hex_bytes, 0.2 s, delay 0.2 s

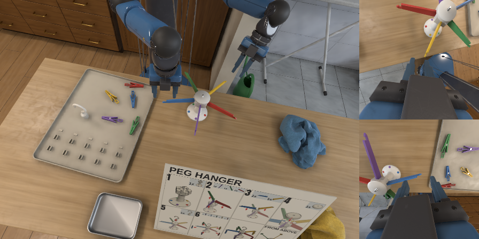R 0 579 391, 1 100 0, -100 1 -2, 57. L 285 585 515, -29 90 -34, -83 -6 55, 24. Camera 1556, 8 89 45, 100 -9 0

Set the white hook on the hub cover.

783A9E8418007FB5497AC84F83E83F7D684D8CABF3
